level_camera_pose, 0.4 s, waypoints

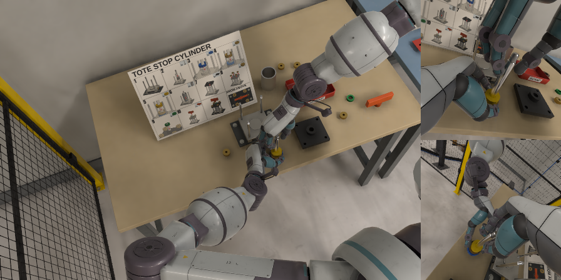R 76 1211 604, 0 100 0, -89 0 -45, 26, tips 22 35 153, 34 81 155, 9 82 155. L 71 1315 603, 64 64 42, 55 0 -84, 22, tips 21 -28 153, 23 -84 154, 9 -56 79. Base. Camera 1350, -11 89 45, 99 12 0
R519803401500600500411500455026t500500500i500500500m500500500 L518829401564564542555500416022t500500500i500500500m500500500 B500500500

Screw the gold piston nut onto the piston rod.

R519803401500600500406500467026t500499500i500501500 L518829401564564542554500416007t502476494i503522493m500500501
